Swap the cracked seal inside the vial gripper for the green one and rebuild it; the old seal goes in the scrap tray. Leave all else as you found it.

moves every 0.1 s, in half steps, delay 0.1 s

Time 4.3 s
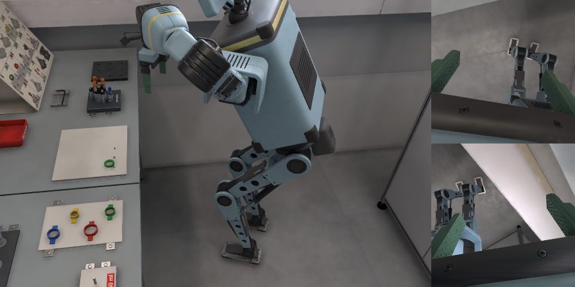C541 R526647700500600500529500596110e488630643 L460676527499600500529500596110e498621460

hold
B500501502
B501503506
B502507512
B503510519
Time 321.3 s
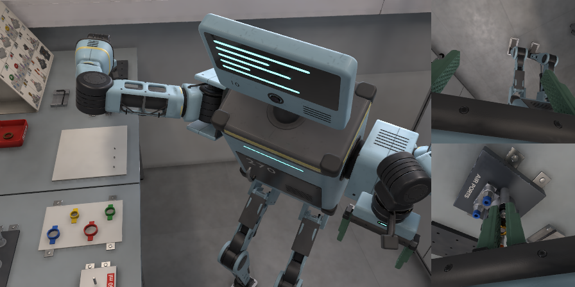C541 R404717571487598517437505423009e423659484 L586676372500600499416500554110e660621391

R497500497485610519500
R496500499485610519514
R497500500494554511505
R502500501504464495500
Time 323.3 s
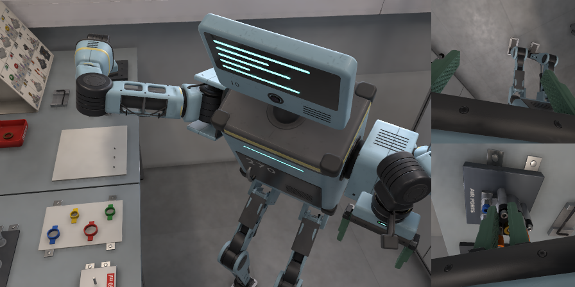C541 R403717571487598517420500440014e423660484 L586676372500600499416500554110e660621391

R502498504512392482486
R500500503506456492500
R500500500496544507500
R497500497489596517500
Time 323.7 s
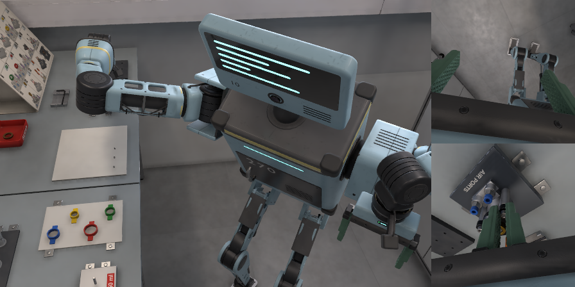C541 R404717571487598517456509410009e423659485 L586676372500600499416500554110e660621391

R497500497485610519500
R497500497485610519500
R496500499486610520500
R497500500491570514515
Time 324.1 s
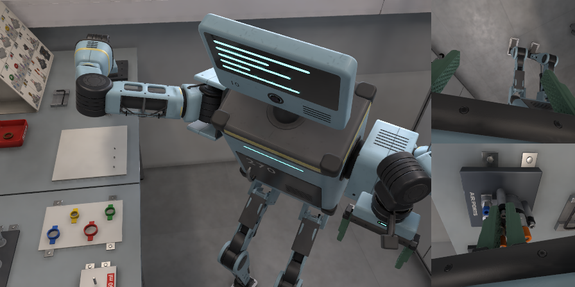C541 R403717571488598517405493470009e423661484 L586676372500600499416500554110e660621391

R500500500501486498505
R504502501509422486500
R502502501512396482500
R503500503514394483500
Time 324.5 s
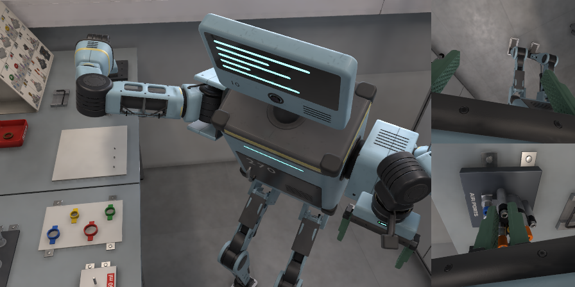C541 R403717571488598516412497454014e423661484 L586676372500600499416500554110e660621391

R503498503514394483500
R503498503511416486500
R502500501506458492500
R500500500501488498500
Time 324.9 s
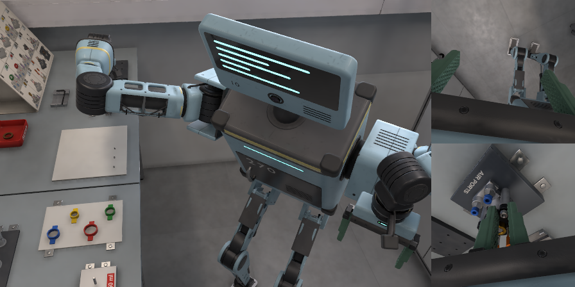C541 R404717571487598517460510409014e423660485 L586676372500600499416500554110e660621391

R500500500
hold
R500500500497520503486
R498502499492562509500
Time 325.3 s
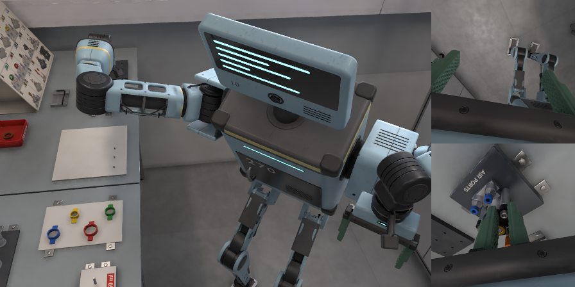C541 R404717571487598516461510409014e423659485 L586676372500600499416500554110e660621391

R497502497487592515500
R497502497486602517500
R496500499486604517500
R496500499488606518500
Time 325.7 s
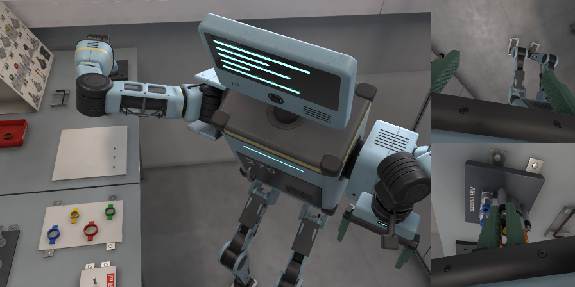C541 R403717571488598516412497453009e423661484 L586676372500600499416500554110e660621391

R497500500493566512514
R500500500503480497505
R503502503510414485500
R502502501512392482500
